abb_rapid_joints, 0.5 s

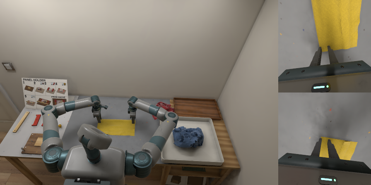R joints 77 32 -86 95 -101 88 -28, 627 -151 14, 0 0 -100, -100 -3 0, 26. L joints 79 33 -90 97 -100 85 -23, 617 154 14, 0 0 -100, -100 -4 0, 26. Torso joints 661. Base. Camera -354 -232 1349, 71 2 -70, 5 -100 2
T_ROB_R: MoveAbsJ [77.0,31.6,-86.0,94.8,-101.4,87.9,-28.5], vmax, fine, tool0;
T_ROB_R: g_MoveTo 25.8;
T_ROB_L: MoveAbsJ [79.4,32.7,-89.9,97.0,-99.7,85.3,-23.0], vmax, fine, tool0;
T_ROB_L: g_MoveTo 26.2;
Set_torso [660.7];
Set_base [0.0,0.0,0.0];

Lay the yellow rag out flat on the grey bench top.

T_ROB_R: MoveAbsJ [76.8,31.0,-85.9,92.6,-99.7,88.4,-30.2], vmax, fine, tool0;
T_ROB_R: g_MoveTo 25.9;
T_ROB_L: MoveAbsJ [79.2,32.3,-89.8,95.7,-98.9,85.6,-24.0], vmax, fine, tool0;
Set_torso [659.6];
